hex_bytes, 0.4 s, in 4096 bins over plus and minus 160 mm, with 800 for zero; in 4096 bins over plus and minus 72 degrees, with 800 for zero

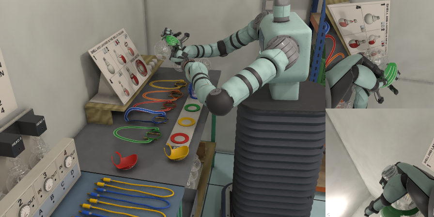R 19 369 1480, 19 -63 -75, -95 -32 3, 22, tips 6 -7 104, 17 29 62, 5 26 64. L 41 426 1408, 3 -60 80, 77 -49 -41, 0, tips 12 -32 104, 18 -41 105, 4 -40 104. Base. Camera 1596, -2 47 88, 100 5 0

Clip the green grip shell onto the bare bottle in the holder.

8018007FC800800800B618008008008008008008008008008007BA80286D809810FFF8008008008008008007FF7D182C800800800
